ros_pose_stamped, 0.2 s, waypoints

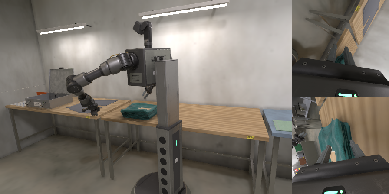R 513 -463 158, 24 69 -69, 17 -73 -67, 60. L 561 182 134, 52 -59 -61, 40 -46 79, 23. Base. Camera -857 1181 646, 62 -76 -23, -78 -62 -6
right_pose: {position: {x: 0.5127, y: -0.4629, z: 0.1582}, orientation: {x: -0.918, y: -0.034, z: -0.142, w: 0.368}}
right_gripper: {position: 0.0603}
left_pose: {position: {x: 0.5606, y: 0.1823, z: 0.1336}, orientation: {x: 0.841, y: 0.317, z: 0.158, w: 0.410}}
left_gripper: {position: 0.0229}
base: {forward: 0.0000, left: 0.0000, turn_left: 0.000}

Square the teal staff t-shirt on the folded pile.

right_pose: {position: {x: 0.5099, y: -0.4640, z: 0.1631}, orientation: {x: -0.922, y: -0.034, z: -0.138, w: 0.360}}
right_gripper: {position: 0.0643}
left_pose: {position: {x: 0.5589, y: 0.1821, z: 0.1365}, orientation: {x: 0.845, y: 0.309, z: 0.155, w: 0.408}}
left_gripper: {position: 0.0309}
base: {forward: 0.0001, left: 0.0000, turn_left: 0.000}
